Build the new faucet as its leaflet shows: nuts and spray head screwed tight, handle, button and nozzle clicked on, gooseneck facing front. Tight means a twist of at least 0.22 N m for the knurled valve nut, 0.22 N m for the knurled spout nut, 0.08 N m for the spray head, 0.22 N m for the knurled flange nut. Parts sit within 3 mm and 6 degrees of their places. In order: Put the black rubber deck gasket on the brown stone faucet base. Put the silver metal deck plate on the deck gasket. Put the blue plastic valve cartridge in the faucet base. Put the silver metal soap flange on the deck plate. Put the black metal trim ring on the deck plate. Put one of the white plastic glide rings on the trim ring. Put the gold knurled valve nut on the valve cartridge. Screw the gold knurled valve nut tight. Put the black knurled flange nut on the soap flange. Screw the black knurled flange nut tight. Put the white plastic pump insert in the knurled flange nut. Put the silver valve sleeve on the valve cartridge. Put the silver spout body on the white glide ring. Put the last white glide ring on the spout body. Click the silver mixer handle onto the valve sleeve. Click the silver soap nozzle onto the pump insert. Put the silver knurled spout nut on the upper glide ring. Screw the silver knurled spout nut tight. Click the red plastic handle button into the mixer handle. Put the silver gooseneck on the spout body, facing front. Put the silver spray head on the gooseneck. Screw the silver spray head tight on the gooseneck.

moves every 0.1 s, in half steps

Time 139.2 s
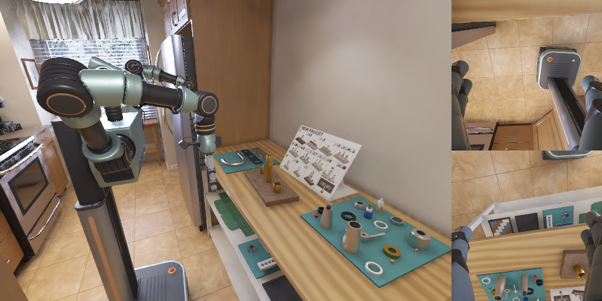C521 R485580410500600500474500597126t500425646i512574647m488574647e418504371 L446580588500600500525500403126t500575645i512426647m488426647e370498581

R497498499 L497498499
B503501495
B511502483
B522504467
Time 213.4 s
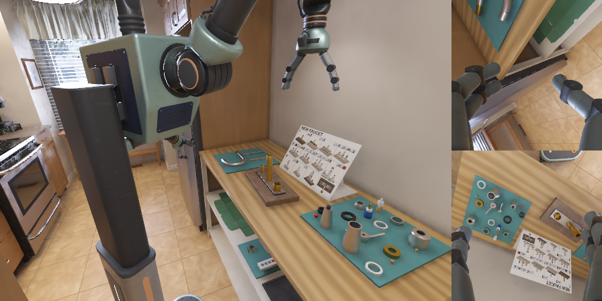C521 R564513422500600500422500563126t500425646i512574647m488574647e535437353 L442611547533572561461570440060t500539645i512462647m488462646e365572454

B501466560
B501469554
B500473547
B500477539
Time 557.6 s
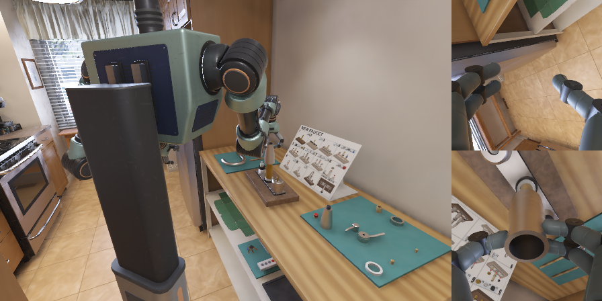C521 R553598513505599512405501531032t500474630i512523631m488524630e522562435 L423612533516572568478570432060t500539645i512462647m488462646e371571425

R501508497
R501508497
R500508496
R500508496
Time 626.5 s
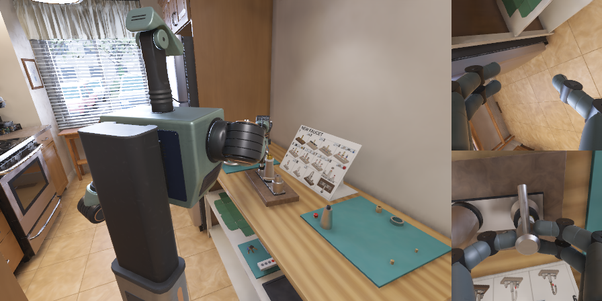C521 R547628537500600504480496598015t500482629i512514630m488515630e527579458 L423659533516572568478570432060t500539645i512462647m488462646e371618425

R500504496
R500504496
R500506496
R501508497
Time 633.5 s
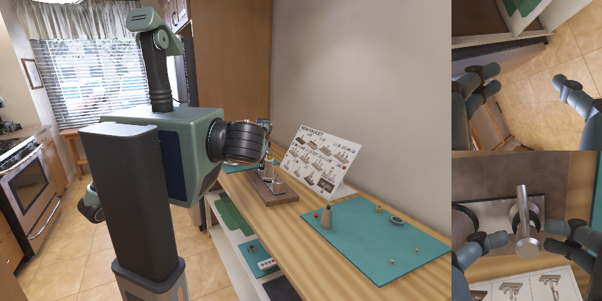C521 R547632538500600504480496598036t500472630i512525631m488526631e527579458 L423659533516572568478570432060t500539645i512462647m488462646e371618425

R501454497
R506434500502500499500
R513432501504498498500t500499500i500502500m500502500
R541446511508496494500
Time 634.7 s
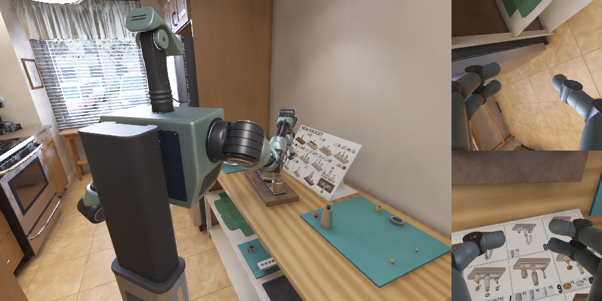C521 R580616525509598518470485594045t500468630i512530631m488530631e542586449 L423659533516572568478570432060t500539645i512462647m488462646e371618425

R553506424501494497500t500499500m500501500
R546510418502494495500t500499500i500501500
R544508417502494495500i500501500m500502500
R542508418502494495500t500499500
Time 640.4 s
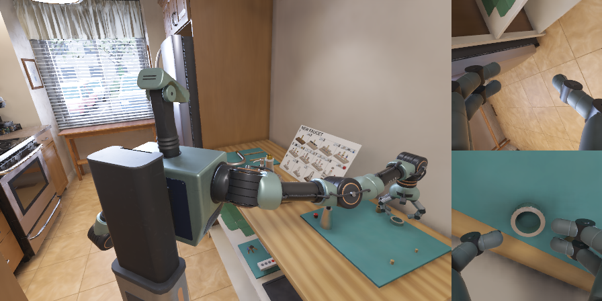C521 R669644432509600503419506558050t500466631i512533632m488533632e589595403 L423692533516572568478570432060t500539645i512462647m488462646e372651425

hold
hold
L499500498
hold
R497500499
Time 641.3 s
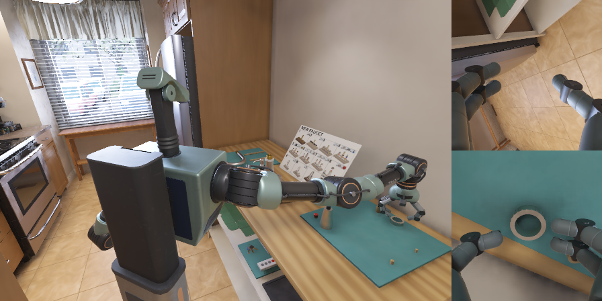C521 R668646432508600503419505558050t500466631i512533632m488533632e589595403 L423692533516572568478570432060t500539645i512462647m488462646e372651425

R497516499499500498500
R496512500
R497508499
R497504499
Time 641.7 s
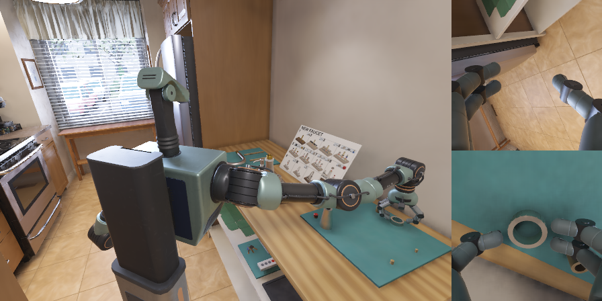C521 R668650432509600502419506558050t500466631i512533632m488533632e589597403 L423692533516572568478570432060t500539645i512462647m488462646e372651425

hold
hold
hold
R497498499
R497500499
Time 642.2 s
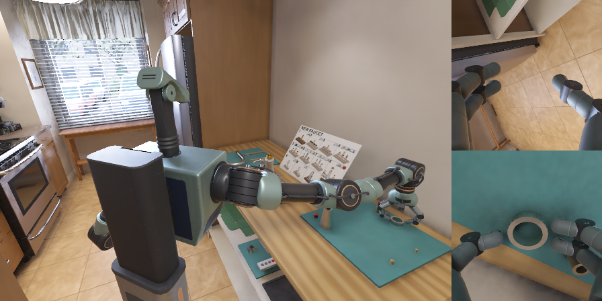C521 R668650432509600502419506558050t500466631i512533632m488533632e589597403 L423692533516572568478570432060t500539645i512462647m488462646e372651425

R497502499
R497504497
R497506497
R498506496
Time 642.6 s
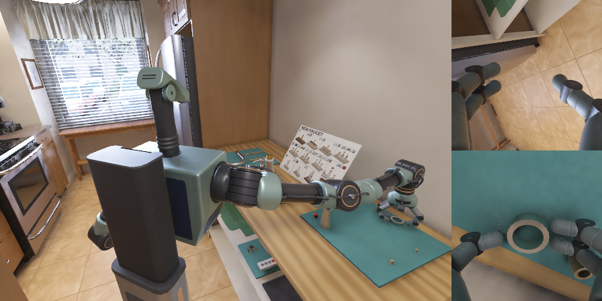C521 R669652431509600502419506558050t500466631i512533632m488533632e589597403 L423692533516572568478570432060t500539645i512462647m488462646e372651425

R499504498
R498502501
hold
R497500499500502500500
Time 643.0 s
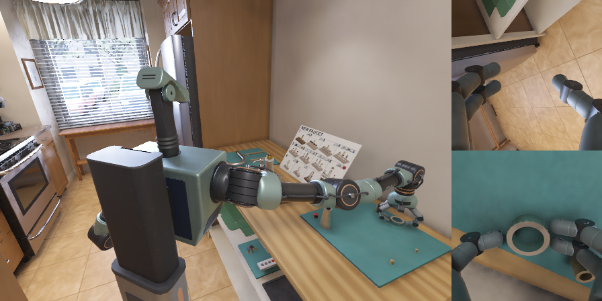C521 R669653431509600502419506558050t500466631i512532631m488533632e589597403 L423692533516572568478570432060t500539645i512462647m488462646e372651425

Ri500501501
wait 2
Rt500505499i500495500m500495499
hold
Rt500504499
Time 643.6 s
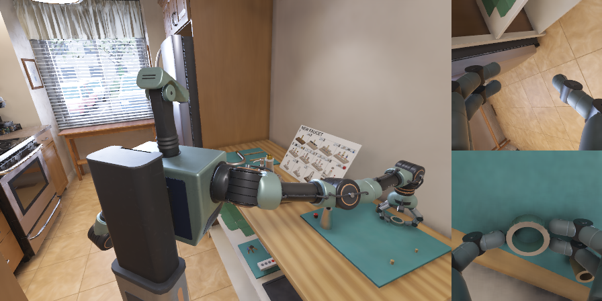C521 R669653431509600502419506558046t500468630i512531631m488531631e589596404 L423692533516572568478570432060t500539645i512462647m488462646e372651425

Rt500503499i500494499m500494499
Rt500506500i500494500m500495500
Ri500499500m500495500
Rt500501499i500499499m500499499
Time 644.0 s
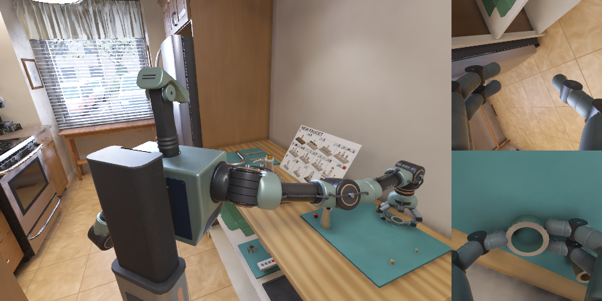C521 R669653431509600502419506558037t500473630i512527631m488526631e589596403 L423692533516572568478570432060t500539645i512462647m488462646e372651425

Rt500504497i500496498m500496498
Rt500507496i500492497m500493497
Rt500509496i500491497
Rt500509497m500492497
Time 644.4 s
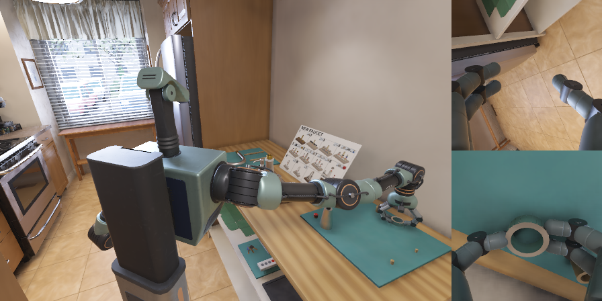C521 R669653431509600502419506558036t500473629i512526630m488525630e589596403 L423692533516572568478570432060t500539645i512462647m488462646e372651425

hold
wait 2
R497492499
R497488499
R497484499
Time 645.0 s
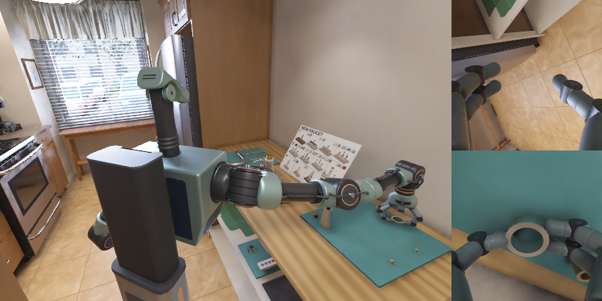C521 R669652431509600502419506558036t500473629i512526630m488525630e589596403 L423692533516572568478570432060t500539645i512462647m488462646e372651425

R496482500
R496480500
R497480499
R497480499
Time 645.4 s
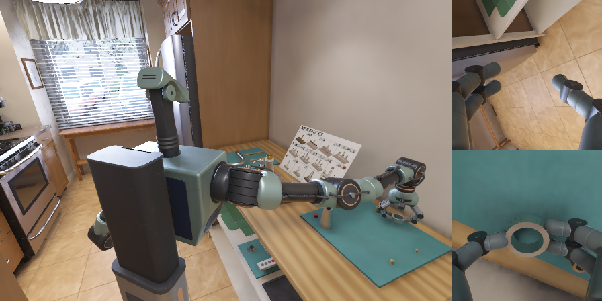C521 R669649431509600502419506558036t500473629i512526630m488525630e589596403 L423692533516572568478570432060t500539645i512462647m488462646e372651425

R496484500
R495486498
R497490497
hold
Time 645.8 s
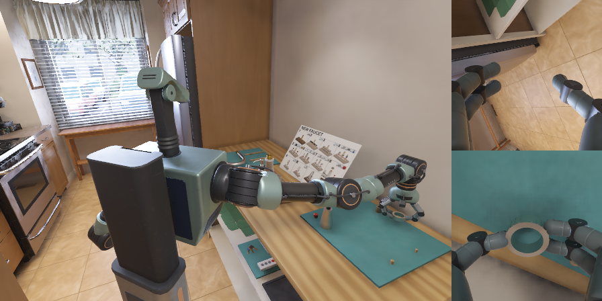C521 R669647431509600502419506558036t500473629i512526630m488525630e589595403 L423692533516572568478570432060t500539645i512462647m488462646e372651425

hold
hold
R496494500 L497498499
R496488500 L497492499
R497480499e501486502 L497484499e499490503
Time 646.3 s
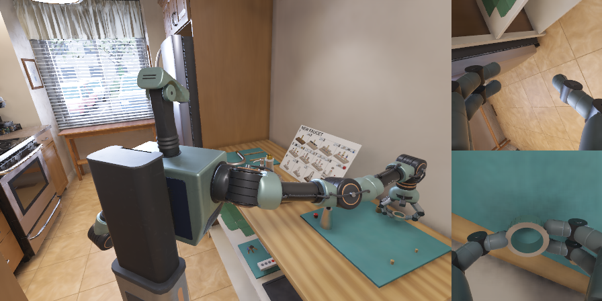C521 R669646431509600502419506558036t500473629i512526630m488525630e589595403 L423691533516572568478570432060t500539645i512462647m488462646e372650425

R497472499e501474502 L497474499e501478502
R497466499e500466500 L497468499e503468501
R497458497e500460500 L497462499e503462501
R497450497e500456500 L497456499e501458502
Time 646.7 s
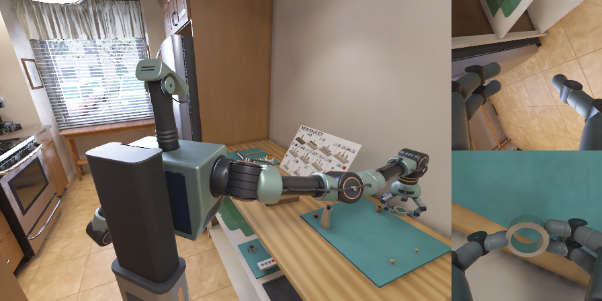C521 R669640431509600502419506558036t500473629i512526630m488525630e589589403 L423685533516572568478570432060t500539645i512462647m488462646e371644425

R497444499e501452502 L497448499e499456503
R496444500e501454502 L497446499e497456503
R496446500e501454502 L497448499e499456503
R497454497e501456502 L498456501e501458502
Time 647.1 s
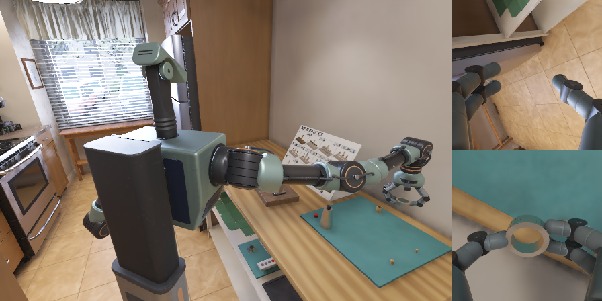C521 R669629431509600502419506558036t500473629i512526630m488525630e589579403 L423674532516572568478570432060t500539645i512462647m488462646e371635426

R497456497e501456502 L498456501e503458501
R497454499e501456502 L498456501e503456501
R497452499e501456502 L497454499e502456499
R496454500e501456502 L497458499e502458499
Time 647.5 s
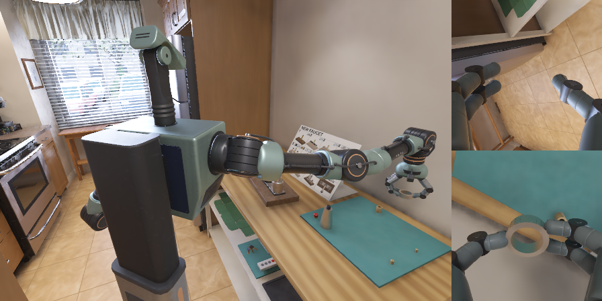C521 R669621431509600502419506558036t500473629i512526630m488525630e589570403 L423666533516572568478570432060t500539645i512462647m488462646e371626426

R496454500e501456502 L497456499e502458499
R496454500e501456502 L497456499e502458499
R497452499e501456502 L497454499e501458502
R497454497e501458502 L497458499e501460502
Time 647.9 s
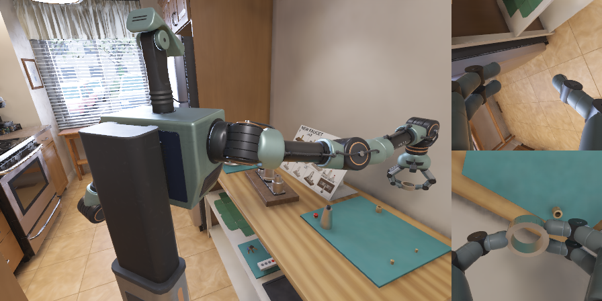C521 R669611431509600502419506558036t500473629i512526630m488525630e589561403 L423656533516572568478570432060t500539645i512462647m488462646e371617426

R497454497e500458500 L497458499e503460501
R495456498e500458500 L497458499e503458501
R496456500e499456503 L497458499e504458498
R497454499e499456503 L497456499e503458501
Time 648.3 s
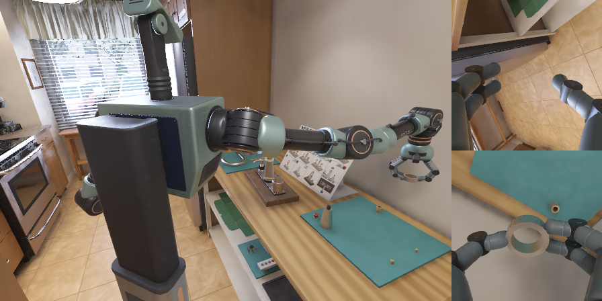C521 R669603431509600502419506558036t500473629i512526630m488525630e589552403 L423648533516572568478570432060t500539645i512462647m488462646e371608426

R497452499e501454502 L497456499e503458501
R495452498e500456500 L497454499e501458502
R495454498e500456500 L497456499e503458501
R497454499e501454502 L497456499e503456501
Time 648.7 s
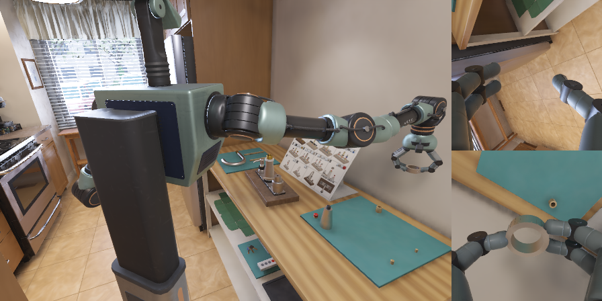C521 R669594431509600502419506558036t500473629i512526630m488525630e589543403 L423639533516572568478570432060t500539645i512462647m488462646e371599426

R497454499e499454503 L497456499e503458501
R496452500e501456502 L497456499e503458501
R495450498e500456500 L497454499e501458502
R495454498e500456500 L497456499e503458501
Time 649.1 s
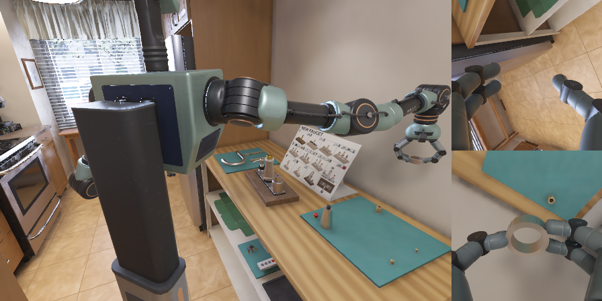C521 R669584431509600502419506558036t500473629i512526630m488525630e589534403 L423629533516572568478570432060t500539645i512462647m488462646e371590426

R495454498e501456502 L497456499e501458502
R496454500e499456503 L497458499e503458501
R497452499e501454502 L497456499e501458502
R497454499e501456502 L497458499e503458501
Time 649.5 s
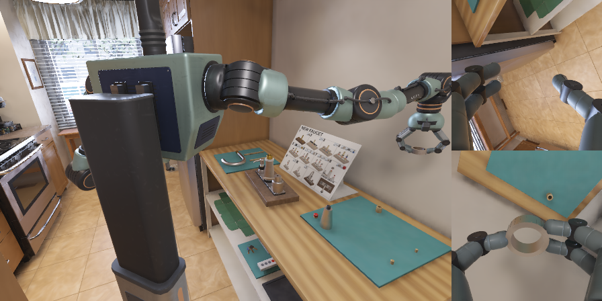C521 R669575431509600502419506558036t500473629i512526630m488525630e589525403 L423620533516572568478570432060t500539645i512462647m488462646e371581426

R495456498e501458502 L497458499e503458501
R495462498e498460501 L497464499e504458498
R497470497e499464503 L497472499e506464498
R497478499e499474503 L497480499e504474498
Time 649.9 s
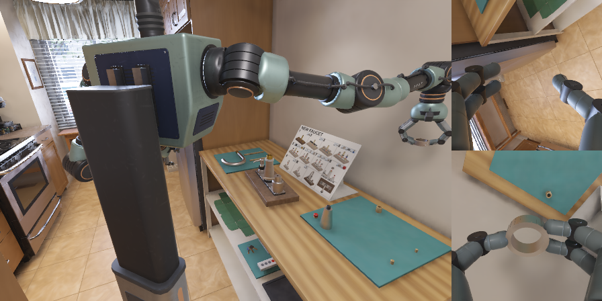C521 R669568431509600502419506558036t500473629i512526630m488525630e589517403 L423613533516571568478570432060t500539645i512462647m488462646e371572425

R496484500 L497488499
hold
hold
hold
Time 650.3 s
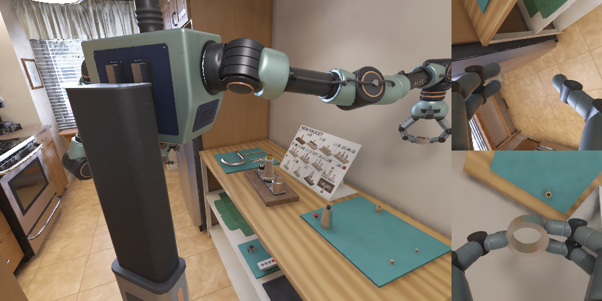C521 R669566431509600502419506558036t500473629i512526630m488525630e589515403 L423612533516572568478570432060t500539645i512462647m488462646e372571425

R482502508500494500500
R464512517500488500500
R444524527500484500500
R432528535501480502500
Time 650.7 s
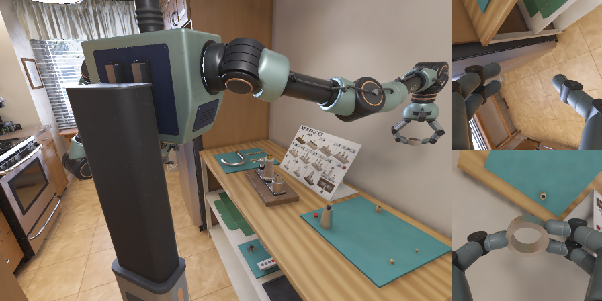C521 R663569435509600503415506553035t500473629i512526630m488525630e588524398 L423612533516572568478570432060t500539645i512462647m488462646e372571425

R424534540501476502500
R424534542501476502500
R426532541501478502500
R427530539502478504500
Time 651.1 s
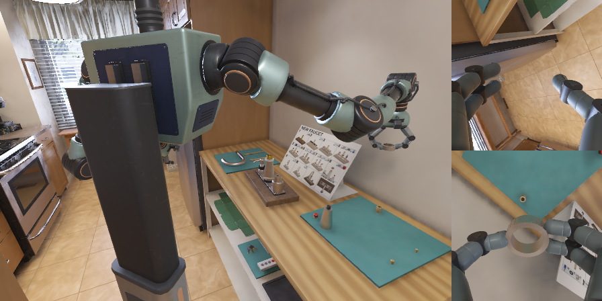C521 R648577444508600504408506538035t500473629i512526630m488525630e584534391 L423611533516572568478570432060t500539645i512462647m488462646e372571425

R424534540502476504500
R422536541501476502500
R422536541501478502500
R428532541501478502500
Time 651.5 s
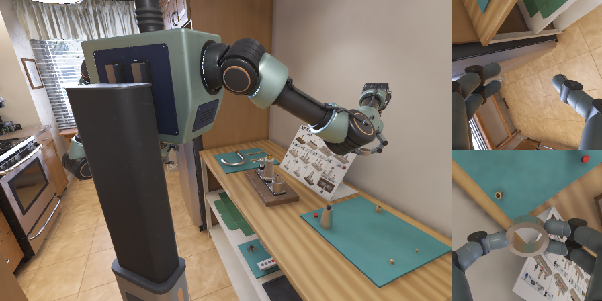C521 R633585453506600505403505522035t500473629i512526630m488525630e579542390 L423611533516572568478570432060t500539645i512462647m488462646e372571425

R430528546501478502500
R433520552500478500500
R430518557500478500500
R429516559501478502500
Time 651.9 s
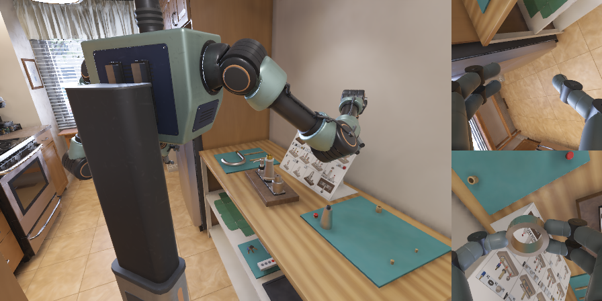C521 R621590462505600506400504508035t500473629i512526630m488525630e573550396 L423611533516572568478570432060t500539645i512462647m488462646e372571425

R429516558501476502500
R430514555500478500500
R430516555502478499500
R430516555502478499500
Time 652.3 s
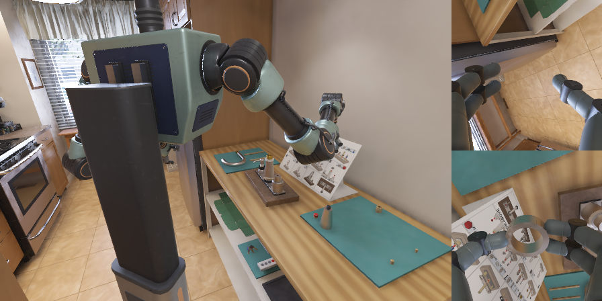C521 R606594474503600507400504492035t500473629i512526630m488525630e564557406 L423612533516572568478570432060t500539645i512462647m488462646e372571425

R430516557500478500500
R432514556500478500500
R429514553500478500500
R426514550500478500500
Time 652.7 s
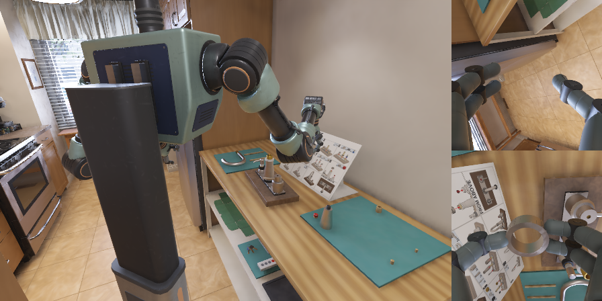C521 R590598488502600507404504474035t500473629i512526630m488525630e553561416 L423612533516572568478570432060t500539645i512462647m488462646e372571425

R425510548500476500500
R426504546500476500500
R428504545502478499500
R425506548502476499500
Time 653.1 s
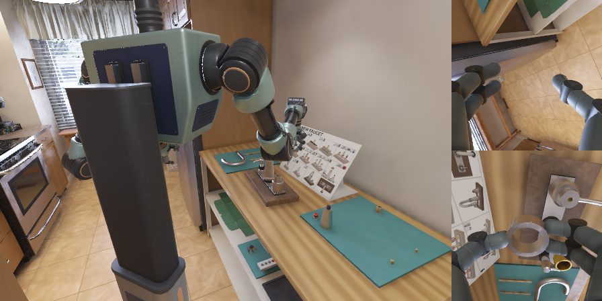C521 R575600498501600508409504458035t500473629i512526630m488525630e541563425 L423612533516572568478570432060t500539645i512462647m488462646e372571425

R425506548500476500500
R426504546500478500500
R431508542500478500500
R441512535500482500500
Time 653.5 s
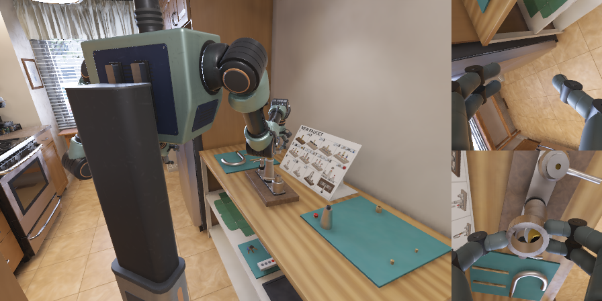C521 R560602508499600507418504443035t500473629i512526630m488525630e529561433 L423612533516572568478570432060t500539645i512462647m488462646e372571425

R458516524500486500500
R472518516502490499500
R488510507
hold
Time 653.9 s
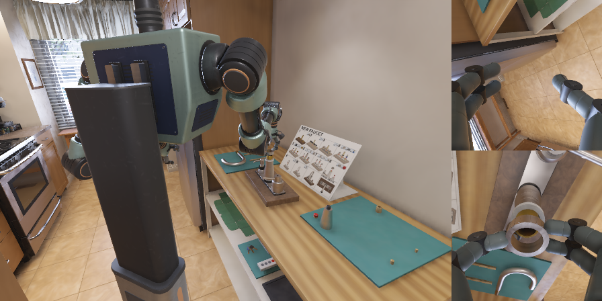C521 R553606513499600508422504437035t500473629i512526630m488525630e525560435 L423612533516572568478570432060t500539645i512462647m488462646e372571425

hold
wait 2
R502498495
R504498494
hold
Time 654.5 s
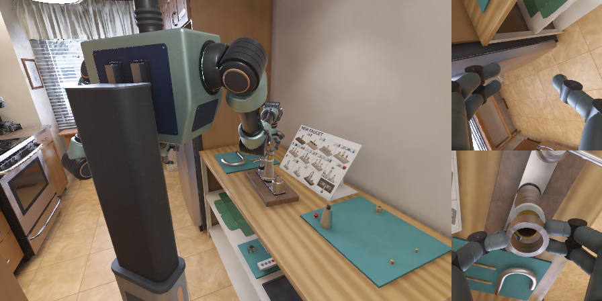C521 R553606513499600508422504437035t500473629i512526630m488525630e525561435 L423612533516572568478570432060t500539645i512462647m488462646e372571425

hold
hold
R499500498501498502500
R499502498
R502504499
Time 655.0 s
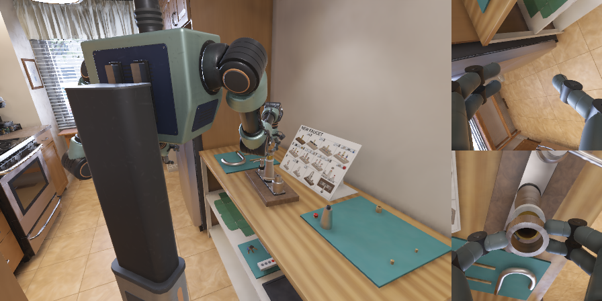C521 R554606513498600508423504437035t500473629i512526630m488525630e525561435 L423612533516572568478570432060t500539645i512462647m488462646e372571425

R502502499501500502500
R499500498
hold
hold
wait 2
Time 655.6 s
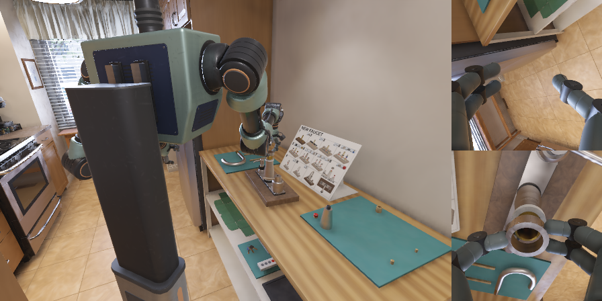C521 R554607513498600508423503437035t500473629i512526630m488525630e526561435 L423612533516572568478570432060t500539645i512462647m488462646e372571425

R499500498
R499502498
R499502498
R499504498
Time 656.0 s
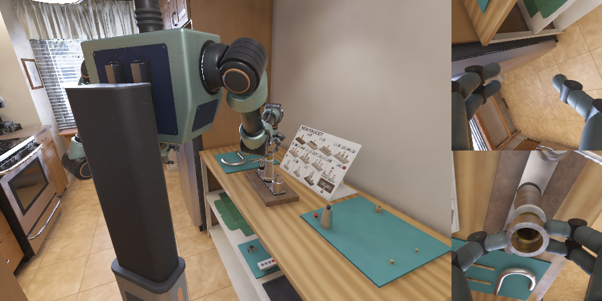C521 R554608513498600508423503437035t500473629i512526630m488525630e526561435 L423612533516572568478570432060t500539645i512462647m488462646e372571425

R501504497
R500504496
R501504497
R499504498
